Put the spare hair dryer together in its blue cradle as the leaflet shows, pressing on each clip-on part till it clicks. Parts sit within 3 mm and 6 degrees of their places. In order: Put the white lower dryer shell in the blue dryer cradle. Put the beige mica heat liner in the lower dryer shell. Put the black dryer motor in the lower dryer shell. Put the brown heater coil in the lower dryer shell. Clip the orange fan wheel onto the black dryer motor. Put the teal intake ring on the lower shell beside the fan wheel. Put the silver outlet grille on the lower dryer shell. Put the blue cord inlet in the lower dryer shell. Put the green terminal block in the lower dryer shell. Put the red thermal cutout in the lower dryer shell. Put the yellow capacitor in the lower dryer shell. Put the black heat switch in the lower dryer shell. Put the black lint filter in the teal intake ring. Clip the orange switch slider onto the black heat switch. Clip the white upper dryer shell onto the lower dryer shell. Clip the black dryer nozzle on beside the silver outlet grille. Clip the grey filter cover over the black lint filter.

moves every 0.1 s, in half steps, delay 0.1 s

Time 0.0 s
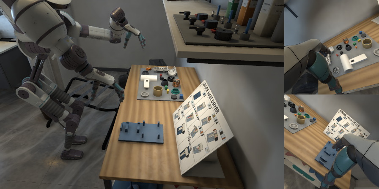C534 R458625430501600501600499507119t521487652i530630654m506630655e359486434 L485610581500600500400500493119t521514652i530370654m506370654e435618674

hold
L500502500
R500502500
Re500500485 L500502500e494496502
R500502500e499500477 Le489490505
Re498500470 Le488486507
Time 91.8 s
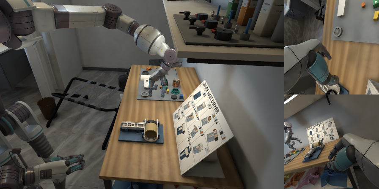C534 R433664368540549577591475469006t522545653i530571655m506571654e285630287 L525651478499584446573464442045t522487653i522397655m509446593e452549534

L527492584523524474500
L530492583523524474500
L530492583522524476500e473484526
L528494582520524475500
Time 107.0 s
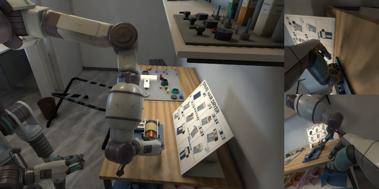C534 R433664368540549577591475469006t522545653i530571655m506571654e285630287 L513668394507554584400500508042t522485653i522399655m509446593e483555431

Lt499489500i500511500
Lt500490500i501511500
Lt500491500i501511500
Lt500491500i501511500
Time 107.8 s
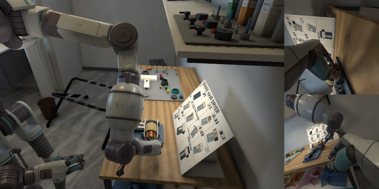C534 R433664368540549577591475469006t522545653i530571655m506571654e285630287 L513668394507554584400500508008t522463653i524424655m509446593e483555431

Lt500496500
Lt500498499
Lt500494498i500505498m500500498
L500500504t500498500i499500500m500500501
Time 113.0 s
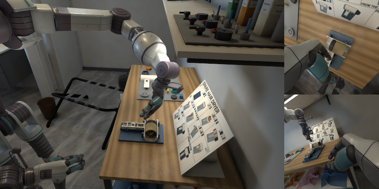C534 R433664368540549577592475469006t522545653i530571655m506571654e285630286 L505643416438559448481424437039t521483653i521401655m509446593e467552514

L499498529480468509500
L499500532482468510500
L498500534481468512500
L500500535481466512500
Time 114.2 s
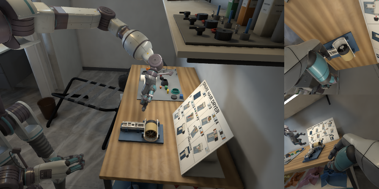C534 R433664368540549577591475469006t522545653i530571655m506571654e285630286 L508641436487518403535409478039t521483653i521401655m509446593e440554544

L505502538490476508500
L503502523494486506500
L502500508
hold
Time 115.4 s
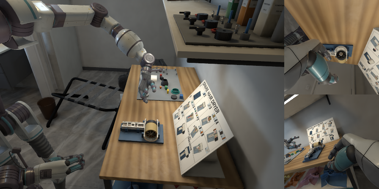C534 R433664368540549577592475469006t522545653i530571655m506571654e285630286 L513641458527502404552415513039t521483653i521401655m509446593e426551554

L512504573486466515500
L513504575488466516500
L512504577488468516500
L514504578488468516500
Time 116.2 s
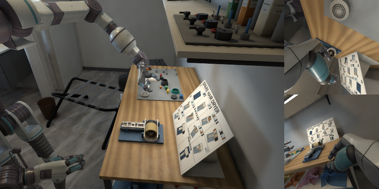C534 R433664368540549577592475469006t522545653i530571655m506571654e285630286 L520643491568498427554434552039t521483653i521401655m509446593e416545560

L511504583488468516500
L510504585490468517500
L506504583489468519500
L506502583489468519500e480490509
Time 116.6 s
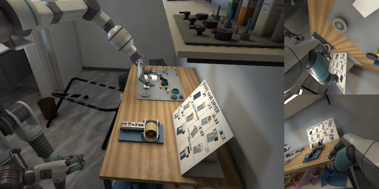C534 R433664368540549577591475469006t522545653i530571655m506571654e285630287 L523644512585504447547448572039t521483653i521401655m509446593e411541562

L505502582487468518500e480494509
L503502581487468518500
L499504583489470519500
L497504582489470519500
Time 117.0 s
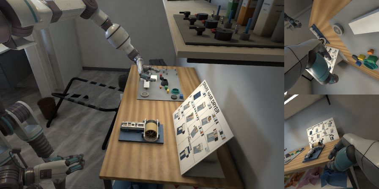C534 R433664368540549577591474469006t522545653i530571655m506571654e285630286 L525644528593511465537460584039t521483653i521401655m509446593e408540564

L498502581487468518500
L495502579487468518500
L491504581488470521500
L490502583488470521500
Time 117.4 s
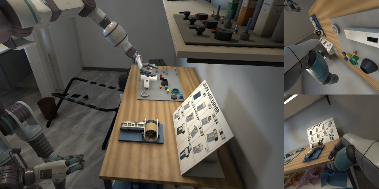C534 R433664368540549577591475469006t522545653i530571655m506571654e285630287 L524646546596523485521472594039t521483653i521401655m509446593e405538565

L491500581487468518500
L489502580487468518500
L487502581487468518500
L487502581487470518500
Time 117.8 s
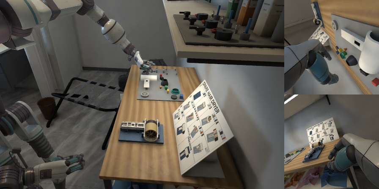C534 R433664368540549577591475469006t522545653i530571655m506571654e285630287 L522647566593538505500485599039t521483653i521401655m509446593e402534566

L485502580487470518500
L485502580487468518500
L484504581488468521500e489494503
L481504582488470521500
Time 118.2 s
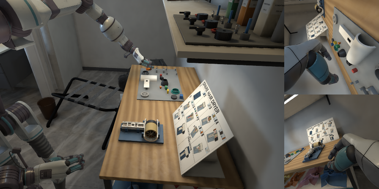C534 R433664368540549577591475469006t522545653i530571655m506571654e285630287 L518648582585549519482492598039t521483653i521401655m509446593e401533566

L480502584487470518500
L477506584487468518500
L479506585487468518500
L480508577488472516500
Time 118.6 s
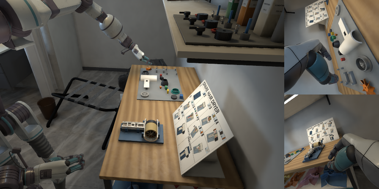C534 R433664368540549577591475469006t522545653i530571655m506571654e285630287 L514650600571563531461498592039t521483653i521401655m509446593e401532566

L482510566490476513500
L485514549494482510500
L489514538495488509500
L495508520
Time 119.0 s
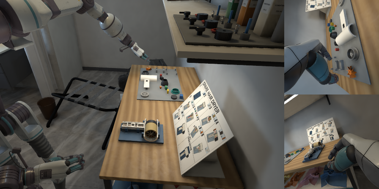C534 R433664368540549577591475469006t522545653i530571655m506571654e285630287 L509652615558573537446500584039t521483653i521401655m509446593e403534565

hold
L498502499502498501500
L500500500
hold
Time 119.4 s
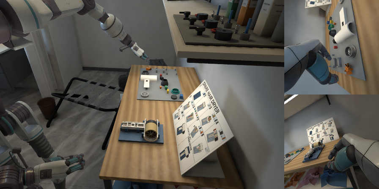C534 R433664368540549577591475469006t522545653i530571655m506571654e285630287 L508654618555574538444500583039t521483653i521401655m509446593e405535565

L502502501
L508518502
L516538508498498499500
L524560510
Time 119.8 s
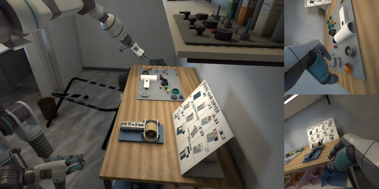C534 R433664368540549577591475469006t522545653i530571655m506571654e285630287 L509655618555574538444499583039t521483653i521401655m509446593e405537565

L527572514499498502500
L521570508
L510558503
L502542501
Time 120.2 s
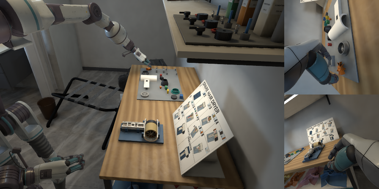C534 R433664368540549577592475469006t522545653i530571655m506571654e285630287 L513669620554575537443500582039t521483653i521401655m509446593e416552560

L497532501
L498524499
L500518500
hold
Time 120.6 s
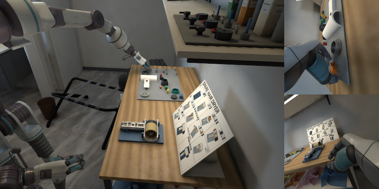C534 R433664368540549577591475469006t522545653i530571655m506571654e285630287 L513676620554575538443500582039t521483653i521401655m509446593e419561557

hold
hold
L500504500
L500506500
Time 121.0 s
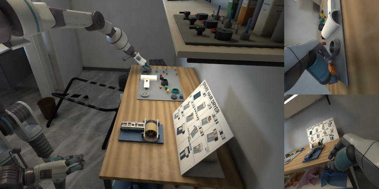C534 R433664368540549577591475469006t522545653i530571655m506571654e285630287 L513677620554575538442500582040t521483653i521401655m509446593e419561557

hold
Li501500500
Lt502500500
hold
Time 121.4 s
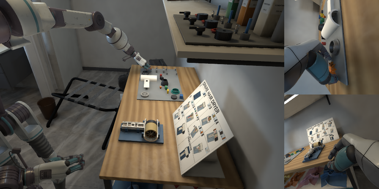C534 R433664368540549577591475469006t522545653i530571655m506571654e285630287 L513677620554575538442500582039t520483653i521401655m509446593e419561557

Li501501500
L501500498
L501494498t503501500
hold
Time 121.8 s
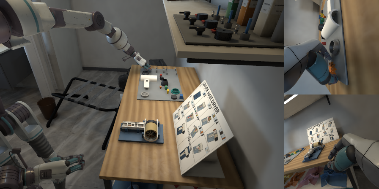C534 R433664368540549577591475469006t522545653i530571655m506571654e285630287 L513677620554575538442500582040t521483653i521401655m509446593e419561557

Lt501500500
Lt499500500
hold
Lt499497500i500503500
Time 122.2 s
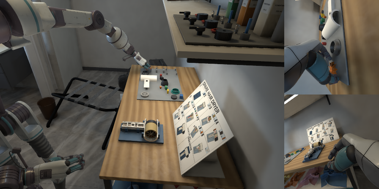C534 R433664368540549577591475469006t522545653i530571655m506571654e285630287 L513676620554575538442500582040t523484653i522401655m509446593e419560557

Lt499495500i500505500
hold
Lt500496500i500505500
Lt500496500i500505500
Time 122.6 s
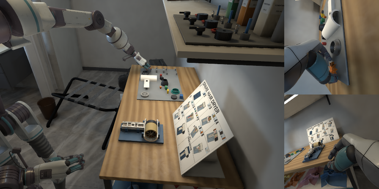C534 R433664368540549577591475469006t522545653i530571655m506571654e285630287 L513676620554575538443500582033t521479653i522406655m509446593e419560557

Li500505500
Lt500496500i501505500
Lt500496500i501505500
Lt500496500i500505500
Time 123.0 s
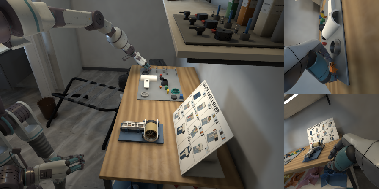C534 R433664368540549577591475469006t522545653i530571655m506571654e285630287 L513676620554575538443500582027t521476653i522411655m509446593e419560557

Lt500496500i500504500
Lt500495500i500504500
Lt500495500i501505500
Lt500499500i500501500
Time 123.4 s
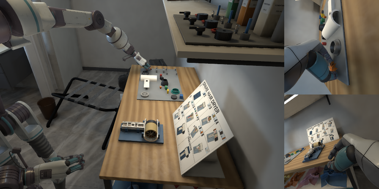C534 R433664368540549577591475469006t522545653i530571655m506571654e285630287 L513676620554575538443500582021t521472653i523416655m509446593e419560557

Lt500497499i500503499m500500497
L500500500m500501496
Lt501494499i501505499
L500496500t500495500m500500496
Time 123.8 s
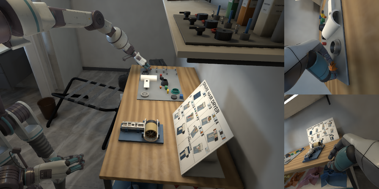C534 R433664368540549577591475469006t522545653i530571655m506571654e285630287 L513676620554575538443500582019t521470653i523417655m509446591e419560557

L500488500
L499480502m500500497
L499472502
L500468500
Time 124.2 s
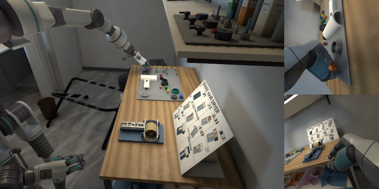C534 R433664368540549577591475469006t522545653i530571655m506571654e285630287 L513674620554575538443500582017t521469654i523417655m509446587e418558558

L501468498
L500474500
hold
hold
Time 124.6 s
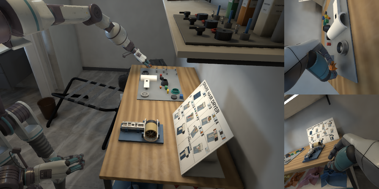C534 R433664368540549577591475469006t522545653i530571655m506571654e285630287 L513668620554575538442500582017t521469654i523417655m509446586e415551560

L500502500
hold
L501490494497498501500
L503476483496496502500
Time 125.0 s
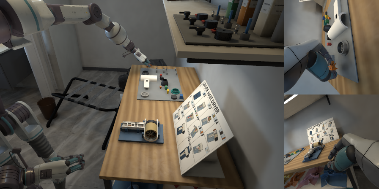C534 R433664368540549577591475469006t522545653i530571655m506571654e285630287 L513668620554575538443500582017t521469654i523417655m509446586e415551560

L504464463490494505500
L504460435482492510500
L506462413476488513500
L508466400470486515500t501496499i500505499m500499499e461454514
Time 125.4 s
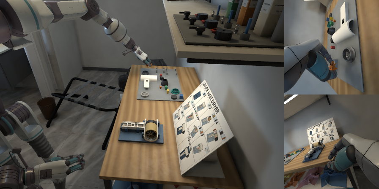C534 R433664368540549577591475469006t522545653i530571655m506571654e285630287 L514662612549580535439503579017t521469654i523417655m509446586e410542563

L511472397468486518500t501495499i500506499m500499498
L510478394468486518500t502494499m500499497
L507484395468486518500i501507499m500500497
L510486394469486516500t501493498m500500496
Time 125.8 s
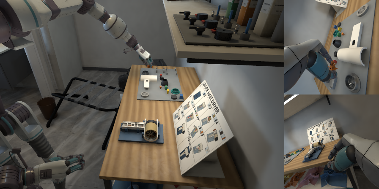C534 R433664368540549577591475469006t522545653i530571655m506571654e285630287 L515656590536591522430511570017t522469654i523418655m509445584e404533565

L508490393469488516500t500492498i501508498
L508492393471488518500m500499497
L507494395471488518500
L507500395471488518500
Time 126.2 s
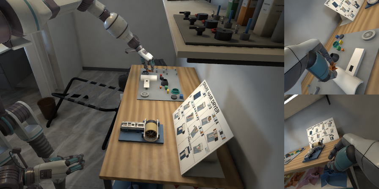C534 R433664368540549577591475469006t522545653i530571655m506571654e285630287 L516654566523597505421515560016t522468653i523418655m509445580e404529565

L505504394471488518500
L505506394474488517500
L505506394474490517500
L504508393475490515500
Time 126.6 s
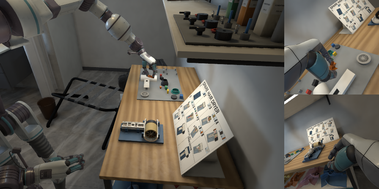C534 R433664368540549577591475469006t522545653i530571655m506571654e285630287 L517654543511599487414516549016t522468653i523418655m509444579e408529563

L503508394475490515500
L503506394475490515500
L503504394476490513500
L501502393477488512500
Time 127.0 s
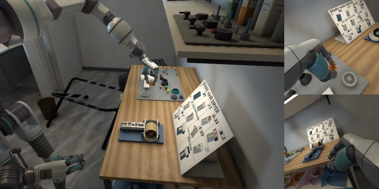C534 R433664368540549577591475469006t522545653i530571655m506571654e285630287 L517656517500594467408513538016t522468653i523418655m509444579e412534562

L502500392477488512500
L502500392477488512500
L503498394477488512500
L501496393475488511500
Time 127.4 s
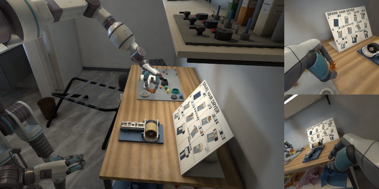C534 R433664368540549577591475469006t522545653i530571655m506571654e285630287 L518655493495587452404510528016t522468653i523418655m509444579e415541561

L501496393475486511500
L499496392478486510500
L502496392478486510500
L502498392478486510500
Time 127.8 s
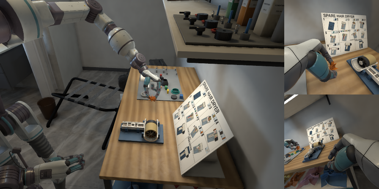C534 R433664368540549577591475469006t522545653i530571655m506571654e285630287 L517654473494579439402507518016t522468653i523418655m509444579e417547560

L501504393478488510500
L500510395479488508500
L501518409483490506500
L500532434489494503500t501494499i501507499
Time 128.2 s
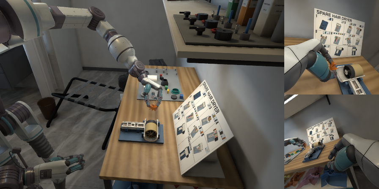C534 R433664368540549577591475469006t522545653i530571655m506571654e285630287 L517655447495566425400501507016t522468653i523418655m509444579e422562555

L501534459495496501500i501506499
L500536477t500495499m500500502
L500524488t500497499i500504499m500501503
L499514495m500501504
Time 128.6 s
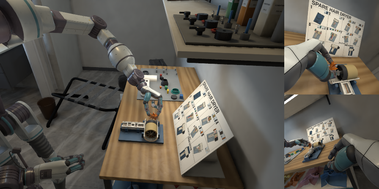C534 R433664368540549577591475469006t522545653i530571655m506571654e285630287 L518660439496563423400500505016t522468653i523418655m509444579e423570552

L498504499m500501504
Lt501496500
hold
L498502499498500499500
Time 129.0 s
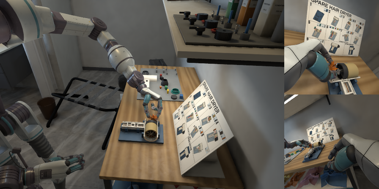C534 R433664368540549577591475469006t522545653i530571655m506571654e285630287 L517662439496563423400500505016t522469653i523419655m509446584e423572552

L496510500496498500500
L491516499493496500500
L493514500492496502500
L493512500493498500500
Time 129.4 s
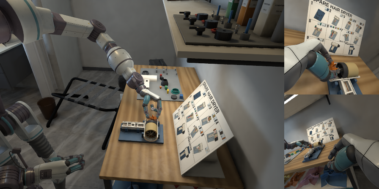C534 R433664368540549577592475469006t522545653i530571655m506571654e285630286 L517664439497561421400500503016t522469653i523418655m509446584e420577552

L496510500494498499500
L495510501
hold
L500500500
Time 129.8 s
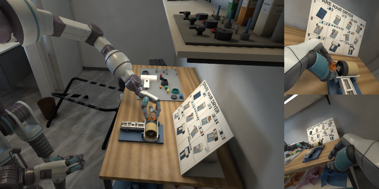C534 R433664368540549577592475469006t522545653i530571655m506571654e285630286 L515666439499558419400500502016t522468653i523418655m509446584e416582552

hold
hold
L500500500497502501500
L499500502496504500500
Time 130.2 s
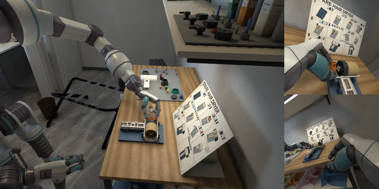C534 R433664368540549577591475469006t522545653i530571655m506571654e285630287 L515666439499558419400500502016t522468653i523418655m509446584e416582552

hold
L500500500
L500500496
L500500493
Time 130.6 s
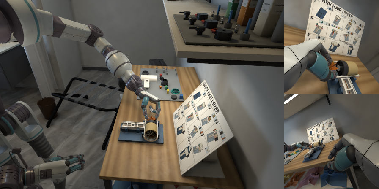C534 R433664368540549577591475469006t522545653i530571655m506571654e285630287 L515666439497556417400500504016t522468653i523418655m509446584e416583551

L499500490
L499500490
L500500493
L499500497
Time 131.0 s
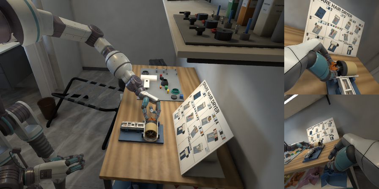C534 R433664368540549577591475469006t522545653i530571655m506571654e285630287 L515666437497556417400500504016t522468653i523418655m509446584e416583551

Lt499497499m500500501
hold
Lt500495499i501506499
L500500496t500493499i501509498m500499498
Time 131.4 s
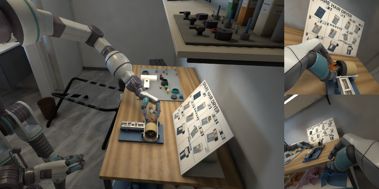C534 R433664368540549577591475469006t522545653i530571655m506571654e285630287 L515666437497556417400500504016t521468653i523418655m509446585e416584551

L499500490m500500497
L498500487t501492499m500500496
L498500487m500500496
L500500488
